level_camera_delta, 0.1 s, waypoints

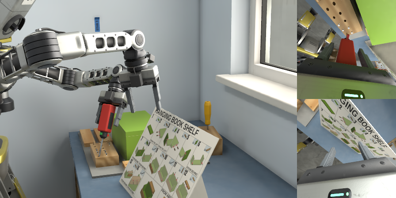R -18 306 1252, 16 99 5, 95 -15 -26, 72. L -174 443 1585, -27 83 -49, 88 0 -48, 76. Base. Camera 613, -1 22 98, 100 3 0

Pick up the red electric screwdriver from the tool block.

R499500500500500499500 L499502499500500500445 B500500500
